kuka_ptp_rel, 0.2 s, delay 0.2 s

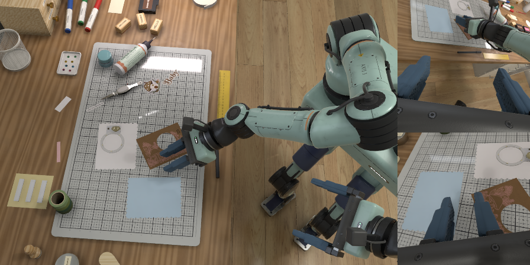R joints -53 73 -80 128 163 37 70, 436 -285 817, 72 -36 -60, -45 -89 0, 32. L joints -3 6 -1 118 49 49 91, 338 40 1010, 17 -81 -56, -84 -41 35, 94. Torso joints 288. Camera 661 51 1771, -31 -32 -89, -75 66 3

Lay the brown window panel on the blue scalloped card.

R: PTP_REL {A1 0.92, A2 -0.68, A3 -2.66, A4 3.88, A5 -4.11, A6 7.05, A7 -0.09}
R: GRIP(40.7)
L: PTP_REL {A1 -0.05, A2 -0.03, A3 0.04, A4 0.08, A5 0.02, A6 -0.10, A7 0.01}
